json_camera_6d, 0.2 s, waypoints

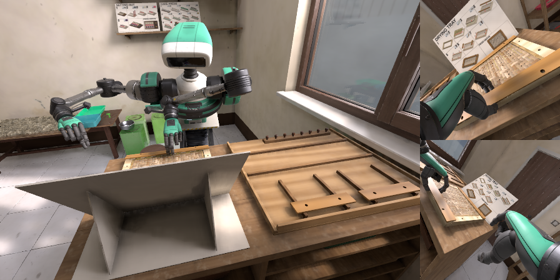R -494 18 749, 39 91 13, 61 -15 -78, 50, tips 15 2 124, 15 91 125, 6 44 74, -9 40 66, -21 40 59. L -172 45 827, 5 95 30, -17 -29 94, 33, tips 14 -24 124, 23 -71 125, 6 -71 125, -10 -43 56, -22 -41 51. Base. Camera 476, -4 -87 -49
{"right": {"position": [-0.494, 0.018, 0.749], "rotation": [0.690, -0.383, 0.615, 0.612, -0.145, -0.777], "gripper": 0.050, "thumb": [0.015, 0.002, 0.124], "index": [0.015, 0.091, 0.125], "middle": [0.006, 0.044, 0.074], "ring": [-0.009, 0.040, 0.066], "little": [-0.021, 0.040, 0.059]}, "left": {"position": [-0.172, 0.045, 0.827], "rotation": [-0.985, 0.096, -0.144, -0.166, -0.292, 0.942], "gripper": 0.033, "thumb": [0.014, -0.024, 0.124], "index": [0.023, -0.071, 0.125], "middle": [0.006, -0.071, 0.125], "ring": [-0.010, -0.043, 0.056], "little": [-0.022, -0.041, 0.051]}, "base": [0.000, 0.000, 0.000]}

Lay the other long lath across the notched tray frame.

{"right": {"position": [-0.494, 0.018, 0.749], "rotation": [0.690, -0.383, 0.615, 0.612, -0.145, -0.777], "gripper": 0.050, "thumb": [0.015, 0.002, 0.124], "index": [0.015, 0.091, 0.125], "middle": [0.006, 0.044, 0.075], "ring": [-0.009, 0.040, 0.066], "little": [-0.021, 0.040, 0.059]}, "left": {"position": [-0.172, 0.045, 0.827], "rotation": [-0.985, 0.096, -0.144, -0.166, -0.291, 0.942], "gripper": 0.036, "thumb": [0.014, -0.022, 0.124], "index": [0.023, -0.074, 0.125], "middle": [0.006, -0.074, 0.125], "ring": [-0.011, -0.042, 0.056], "little": [-0.021, -0.041, 0.051]}, "base": [0.000, 0.000, 0.000]}
